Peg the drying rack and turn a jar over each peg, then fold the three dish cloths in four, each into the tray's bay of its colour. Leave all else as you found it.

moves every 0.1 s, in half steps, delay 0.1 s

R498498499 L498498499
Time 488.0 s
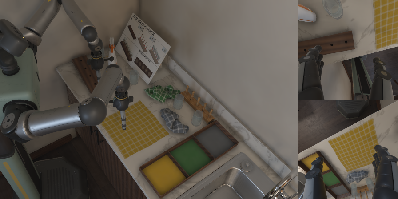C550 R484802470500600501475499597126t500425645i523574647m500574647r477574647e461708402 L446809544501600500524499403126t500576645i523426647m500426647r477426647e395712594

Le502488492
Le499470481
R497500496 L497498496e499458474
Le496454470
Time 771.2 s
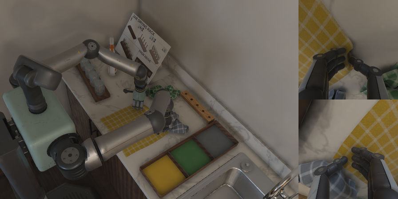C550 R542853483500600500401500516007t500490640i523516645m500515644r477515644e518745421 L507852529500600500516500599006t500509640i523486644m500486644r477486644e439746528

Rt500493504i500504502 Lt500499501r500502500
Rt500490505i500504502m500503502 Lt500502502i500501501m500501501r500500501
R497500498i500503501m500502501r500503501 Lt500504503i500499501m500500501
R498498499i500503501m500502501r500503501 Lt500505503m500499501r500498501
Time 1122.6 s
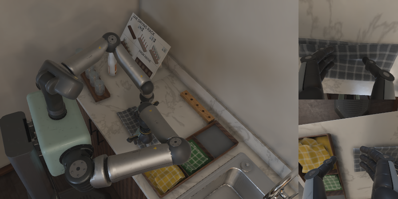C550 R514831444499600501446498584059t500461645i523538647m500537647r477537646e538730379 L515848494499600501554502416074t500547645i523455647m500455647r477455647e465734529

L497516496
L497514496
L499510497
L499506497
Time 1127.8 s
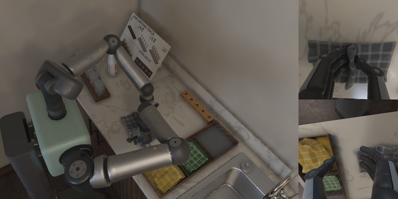C550 R514831443499600501446498584059t500461645i523538647m500537647r477537646e538730379 L515851494499600501554502416008t500521646i523493647m500496647r477498647e466736529

Li500506499m500501499
Lt500496499i500501500m500502499r500502499
Lt500492497i500501499m500504498r500504498
Lt500490497i500502499m500505498r500505498
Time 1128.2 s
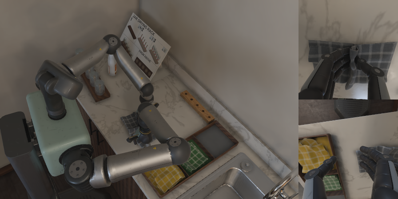C550 R514831444499600501446498584059t500461645i523538647m500537647r477537646e538730379 L515851494499600501554502416007t500522646i523497646m500498647r477499647e466736529

hold
Li500502499
hold
hold
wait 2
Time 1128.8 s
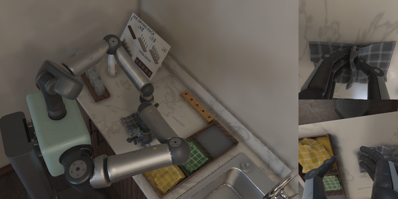C550 R514831443499600501446498584059t500461645i523538647m500537647r477537646e538730379 L515851494499600501554501416004t500519645i523498645m500498646r477501646e466736529

hold
hold
hold
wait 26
L496506500500500504500
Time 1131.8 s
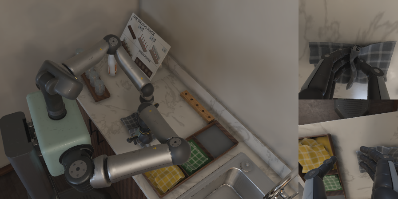C550 R514831443499600501446498584059t500461645i523538647m500537647r477537646e538730379 L515851494499600501554501416003t500519645i523498645m500499646r477501646e466736529

L497504501496500507500
L496500503494500510500
R497498501 L496496503492500514500
R492498509 L498494499491500516500
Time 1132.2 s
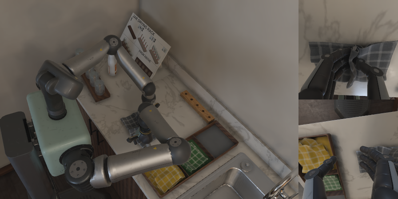C550 R514831444499600501446498584059t500461645i523538647m500537647r477537646e538730380 L515851494492600497554501416002t500518645i523499645m500498646r477503646e467737528

R485500519 L498492499491500516500m500505498
R476500530 L500490500491500516500
R470500541 L500490500491500516500t500494498
R470502545 L500490500491500516500
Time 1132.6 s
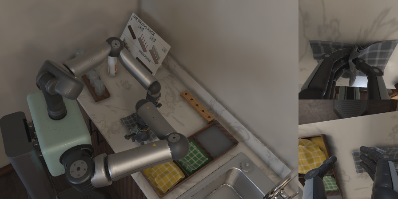C550 R511831449499600501446498584059t500461645i523538647m500537647r477537646e537731384 L515850494482598491554502416002t500517645i523499645m500498646r477503646e469737526

R469502547501500498500 L500490500492500514500
R470502545e482500552 L500492500491500511500e512516486
R473502544 L498494499493500508500e509520492
R474504547501500498500
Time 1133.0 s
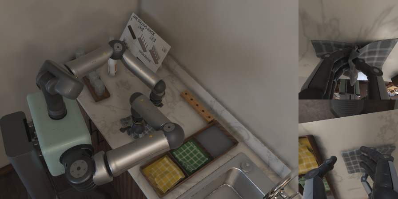C550 R504831461499600501446498584059t500461645i523538647m500537647r477537646e532731399 L515848494472595484554501416002t500517645i523499645m500498646r477503646e472740523

R473506549504500497500
R475506545504500497500
R476506546503500495500 L499498497
R481508542
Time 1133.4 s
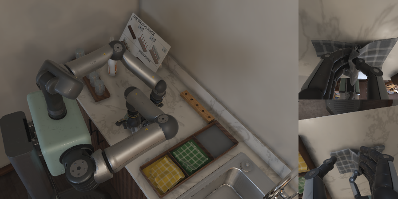C550 R498833472502600503446499584059t500461645i523538647m500537647r477537646e527733409 L515848494472595484554501416002t500517645i523499645m500498646r477503646e472740523

R486508533504500497500
R490504522
R491502516
R496500507501500498500
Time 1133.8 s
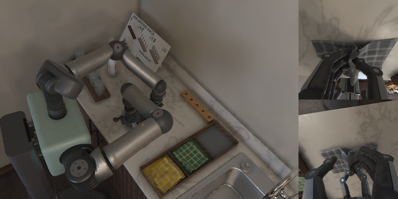C550 R496834478503600504446498584059t500461645i523538647m500537647r477537646e524735414 L515848494472595484554501416002t500517645i523499645m500498647r477503646e472740523

hold
hold
hold
hold
R502504497502498497500t500504500i500497500m500497500r500497500
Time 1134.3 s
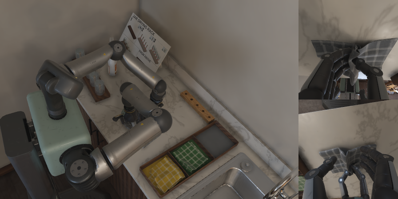C550 R496834478503600504446498584059t500461645i523538647m500537647r477537646e523735415 L515848494472595484554501416002t500517645i523499645m500498647r477503646e472740523

R506508497504496493500t500505500i500495500m500495500r500495500
R509512496505496491500t500505500
R511516497506496490500t500502500i500499500m500499500r500499500
R511520497505496491500t500506499i500497500m500497500r500497500e498502503
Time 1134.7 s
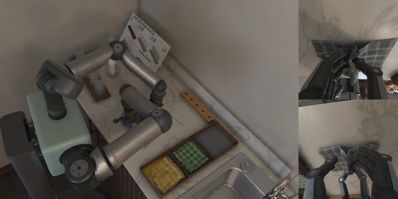C550 R498837478508599507444499583051t500465645i523534647m500533647r477533646e523735415 L515848494472595484554501416002t500517645i523499645m500498647r477503646e472740523

R511522497502496492500t500501500i500499500m500499500r500500501
R510522499503498495500t500504500i500498500m500498500r500498500
R507522499503498495500t500499500
R507520499r500499500
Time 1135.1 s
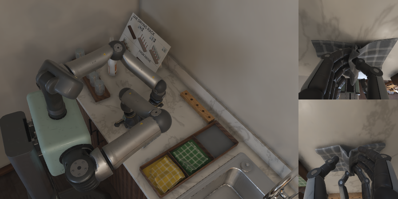C550 R500842478513599510442500581047t500468645i523533647m500532647r477532647e523736416 L515848494472595484554501416002t500517645i523499645m500498647r477503646e472740523

R503516499
R501512498
R501508498
hold
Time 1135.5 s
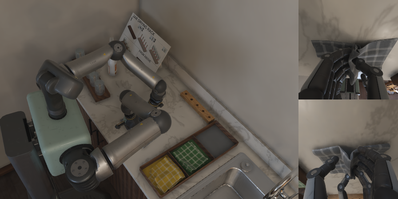C550 R501846479515598510441501581048t500466645i523532647m500532647r477532647e523739416 L515848494472595484554501416002t500517645i523499645m500498647r477503646e472740523

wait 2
Rt500503500i500496500m500496500r500496500
Rt500505500i500495500m500495500r500495500
Ri500495500m500495500r500495500
Rt500505500i500495500m500495500r500494500
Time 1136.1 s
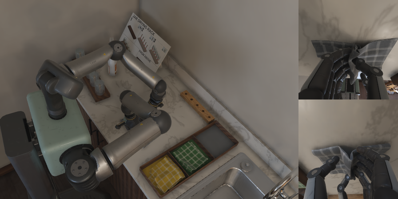C550 R502846479515598510441501581042t500469645i523529647m500528647r477529647e523739416 L515848494472595484554501416002t500517645i523499645m500498647r477503646e472740523

Rt500505500i500495500m500495500r500494500
Rt500505500i500495500m500495500r500494500
Rt500505500i500495500m500495500r500494500
Rt500505500i500495500m500495500r500494500
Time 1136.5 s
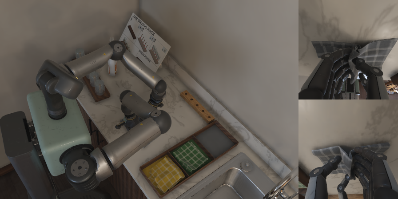C550 R502846479515598510441501581030t500475645i523523647m500522647r477521647e523739416 L515848494472595484554501416002t500517645i523499645m500498647r477503646e472740523

Rt500505500i500495500m500495500r500494500
Rt500505500i500495500m500495500r500494500
Rt500504500i500495500m500495500r500494500
Rt500504500i500495500m500495500r500494500
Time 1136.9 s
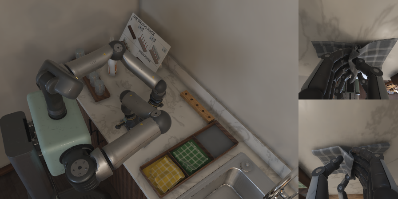C550 R502846479515598510441501581019t500480645i523517647m500517647r477514647e523739416 L515848494472595484554501416002t500517645i523499645m500498647r477503646e472740523

Rt500504500i500495500m500495500r500494500
Rt500504500i500495500m500495500r500494500
Rt500504500i500495500m500495500r500494500
Rt500504500i500495500m500495500r500494499
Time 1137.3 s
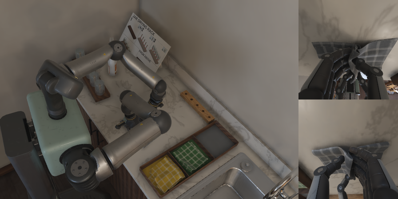C550 R502846479515598510441501581011t500483645i523512647m500512647r477509647e523739416 L515848494472595484554501416002t500517645i523499645m500498647r477503646e472740523

Rt500504500i500495500m500495500r500494499
Rt500504500i500495500m500495500r500494500
Rt500505500i500495500m500494500
Rt500505500i500494500m500494500
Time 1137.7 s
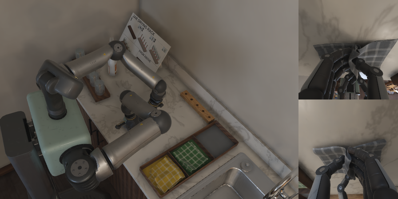C550 R502846479515598510441501581002t500487645i523507647m500507647r477503647e523739416 L515848494472595484554501416002t500517645i523499645m500498647r477503646e472740523

Rt500505500i500494500m500494499
Rt500502499i500499499m500497498r500498499
Rt500507497i500497498m500494497r500496498
Rt500510496i500496498m500492497r500494498
Rt500511496r500494497
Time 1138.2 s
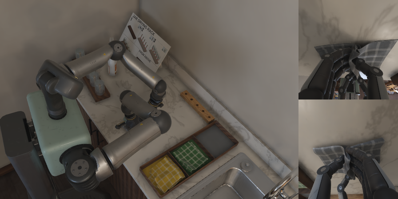C550 R502846479515598510441500581001t500488646i523502646m500506648r477501647e523739416 L515848494472595484554501416002t500517645i523499645m500498647r477503645e472740523

hold
hold
Rr500496498 Li500501500
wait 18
R497492496500498500500 L498492499503496499500
R497484496501496498500 L497484498503494499500
R497474496504494497500 L497474496502492497500
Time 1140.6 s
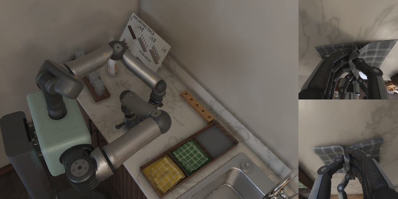C550 R502845479514598510441501580001t500488646i523501646m500506648r477500647e523739416 L515847494472595484555502416002t500517645i523500645m500498647r477503645e472740523

R495466497504490497500 L497466496501488494500
R496458495502488497500 L497458496504484493500
R497452496503486495500 L497450496504482493500
R498450495502484497500 L497446496504482493500
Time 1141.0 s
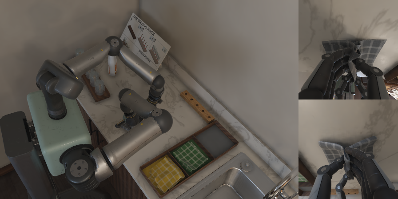C550 R501838479516598513435500576001t500488646i523501646m500506648r477500647e524734414 L515841494477596483562501421002t500517645i523500645m500498647r477503645e468736527

R502448492501484498500e503462479 L497446496503482495500
R505448491501486498500e505464475 L499448497502484497500
R506450490500486500500e506468473 L502448497501484498500
R510450487499486502500e506468469 L499446497501484498500
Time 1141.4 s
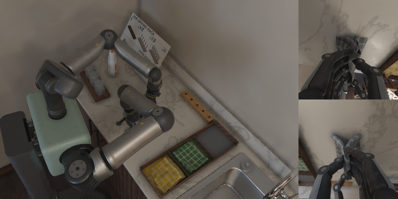C550 R502826478516597517426500567001t500488646i523501646m500507648r477499646e525724408 L515828494484597483573500431002t500517645i523500645m500498647r477503645e461729532

R510452487499484502500 L500448496503484499500
R512458486500482500500 L502454497502482501500e494474494
R516466484500480500500 L506460494500480500500e493466492
R520476481500480500500 L505470491500478500500
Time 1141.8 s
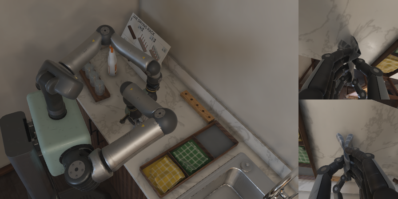C550 R504817476513597518419500558001t500488646i523501646m500507648r477499646e526719403 L515818494487597482580500440002t500517645i523500645m500498647r477503646e458725532

R520480481500480500500m500491496 L505478491500478500500
R521482482500478500500 L507482492500478500500m500506498
R520484484498478499500 L508482491500480500500
R520484484498480499500 L508484491500478500500
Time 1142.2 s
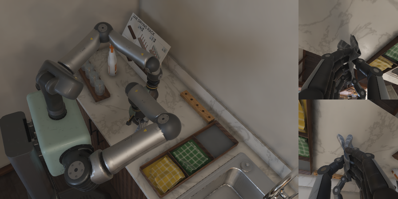C550 R510812472510597521409500542000t500488646i523501646m500506648r477499646e529716393 L517813492491597480590499456002t500517645i523500645m500498647r477503646e456722533

R521486482499480502500 L506486490500478500500t500493498
R525488484499478502500 L509488489500478500500
R528490483500480500500 L511490488500478500500
R528492483500480500500 L511490488500480500500
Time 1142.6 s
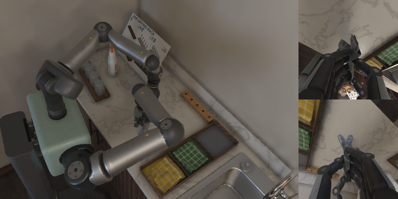C550 R514810470506598521404500529000t500488646i523501646m500506648r477499646e530716388 L519810490494597478595500470002t500517645i523500645m500498647r477503646e456722533

R525492484500478500500 L510490487500480500500
R525492484500480500500 L510492487500478500500
R527494485500480500500 L510494487500478500500
R526494487500480500500 L510496487500478500500
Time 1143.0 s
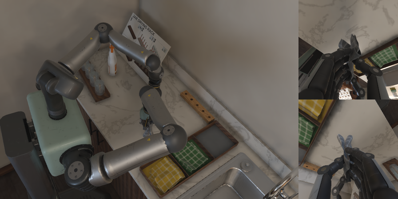C550 R520809467503598522401500513000t500488646i523501646m500507648r477499646e532715382 L522809488497597477599500485002t500517645i523500645m500498647r477503646e457723533

R526496487500480500500e502496480 L510496487500478500500
R526498487500478500500 L510496487500478500500
R525498489500478500500 L510498487500480500500
R526498487500480500500 L510498487501480498500
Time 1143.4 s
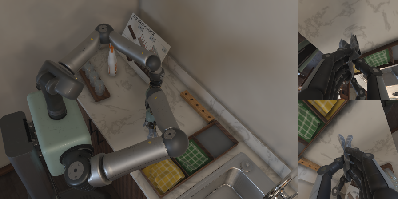C550 R527808464499598522400500497000t500488646i523501646m500507648r477499646e533715378 L525808485500597477600500502002t500517645i523500645m500498647r477503646e457724533

R526498487500480500500 L509498484501478498500
R525498489500480500500 L509500484500478500500
R525498489500480500500 L509500484500478500500
R524498490500480500500 L508498486500480500500
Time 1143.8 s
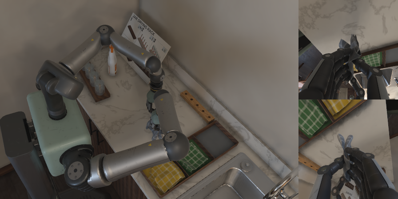C550 R533808462496598522402500481000t500488646i523501646m500507648r477499646e533715375 L528808482504597478598500519002t500517645i523500645m500498647r477503646e459726532

R524498490500478500500 L508498486500480500500
R521498491500480500500 L508498486500480500500
R518498492501484498500 L507498488500482500500
R515498494501486498500 L504498489500486500500
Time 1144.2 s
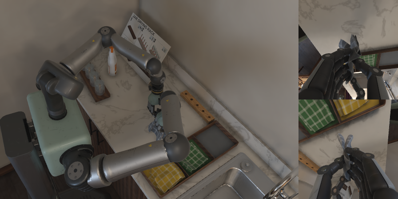C550 R538808460492598521406500466000t500489646i523501646m500507648r477498646e533715374 L530808480508597478594500534002t500517645i523500645m500498647r477503646e460727531

R512498495500490500500 L502498492501488498500
R507498495500492500500 L501498494501492498500
R504498497500494500500 L500498496500494500500
hold
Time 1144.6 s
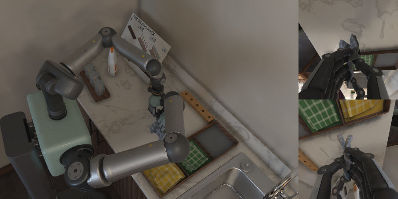C550 R541808459491598520409500458000t500489646i523501646m500507648r477498646e533715373 L531808478510597479591500542002t500517645i523500645m500498647r477503646e461727531

R499498497
hold
R498498499
hold
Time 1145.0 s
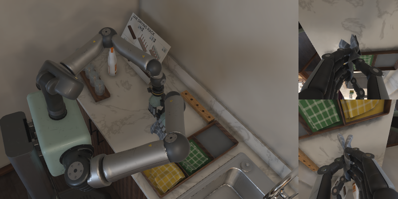C550 R542808459490598520410500457000t500489646i523501646m500507648r477498646e533715373 L532808478510597479590500543002t500517645i523500645m500498647r477503646e461728531

hold
hold
hold
hold
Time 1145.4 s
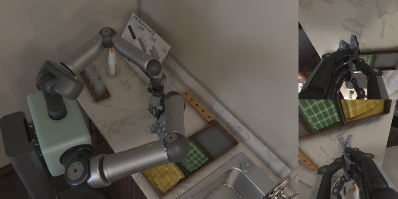C550 R542808459491598520410500457000t500489646i523501646m500507648r477498646e533715374 L532808478510597479590500543002t500517645i523500645m500498647r477503646e461728531

B501494502
B503484506
B506472510
B508461514
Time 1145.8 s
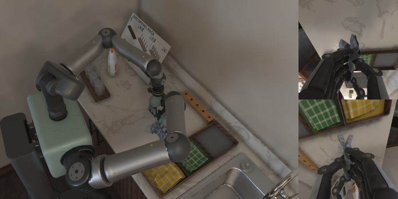C550 R543808458491598519410500456000t500489646i523501646m500507648r477498646e535715372 L533808477511597479590500544002t500517645i523500645m500498647r477503646e462728529

B510452518
B511444521
B512441522
B513439523
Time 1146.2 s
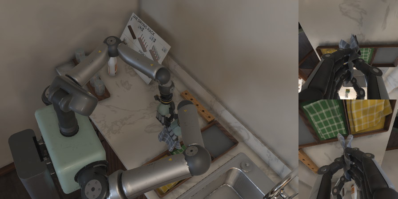C550 R555808446489598519413500451000t500489646i523501646m500507648r477498646e550715362 L544808464511597480587500549002t500517645i523500645m500498647r477503646e469728514

B513439523
B513440523
B512446520
B510453517
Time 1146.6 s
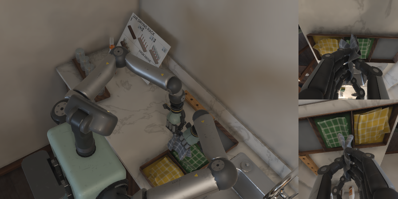C550 R569808435488598519417500445000t500489646i523501646m500507648r477498646e570715351 L556808452513597481583500555002t500517645i523500645m500498647r477503646e478728497

B507462514
B505473511
B503486506
hold
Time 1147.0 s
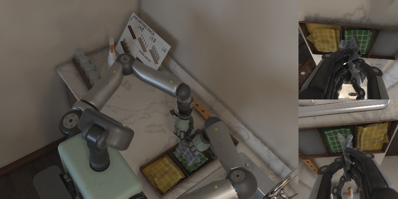C550 R577808428487597518419500442000t500489646i523501646m500507648r477498646e583715344 L564808445513597482581500558002t500517645i523500645m500498647r477503646e484728486

hold
hold
hold
hold
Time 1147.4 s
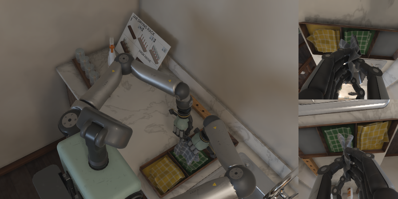C550 R576808430487598518419500442000t500489646i523501646m500507648r477498646e584715344 L563808446514597481581500559002t500517645i523500645m500498647r477503646e485728485

hold
hold
hold
hold
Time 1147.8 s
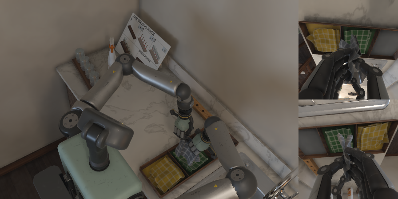C550 R577808429487598518419500442000t500489646i523501646m500507648r477498646e584715343 L564808445513597482581500558002t500517645i523500645m500498647r477503646e485728485

hold
hold
hold
R505498503501500498500 L505498503501500498500
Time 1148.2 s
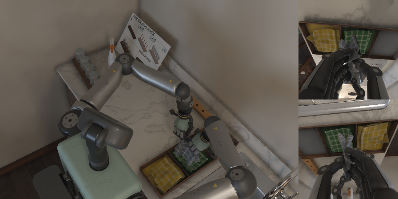C550 R577808429487598518419500442000t500489646i523501646m500507648r477498646e584715344 L563808446513597482581500559002t500517645i523500645m500498647r477503646e485728485

R513498510503500495500 L513498510503500495500
R522498514507500492500 L522500514507500492500
R529498518508500491500 L528500520508500491500
R539498524509500489500 L538498526509500489500
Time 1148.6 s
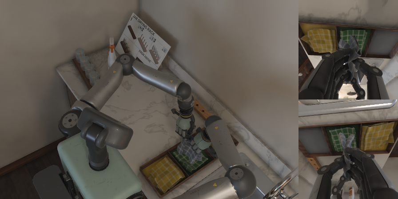C550 R581808432491597521419505442000t500489646i523501646m500507648r477498646e584715344 L567808448517597485581495558002t500517645i523500645m500498647r477503646e486728485

R544498532511500485500 L544498532511500485500
R548496534512500484500 L548498534512500484500
R546496533511500485500 L546498533512500484500
R546496533511500485500 L546498533512500484500
